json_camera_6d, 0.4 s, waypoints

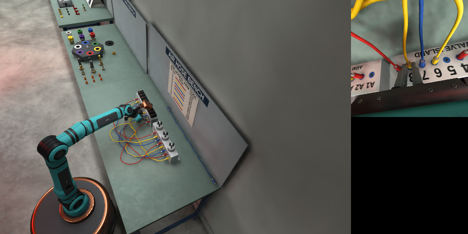R -246 12 1760, 53 28 80, -45 -71 54, 12. Base. Camera 1450, 9 -63 -77
{"arm": {"position": [-0.246, 0.012, 1.760], "rotation": [-0.722, 0.645, 0.251, -0.450, -0.713, 0.538], "gripper": 0.012}, "base": [0.000, 0.000, 0.000]}

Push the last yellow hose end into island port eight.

{"arm": {"position": [-0.236, 0.008, 1.763], "rotation": [-0.717, 0.648, 0.258, -0.451, -0.713, 0.537], "gripper": 0.000}, "base": [0.000, 0.000, 0.000]}
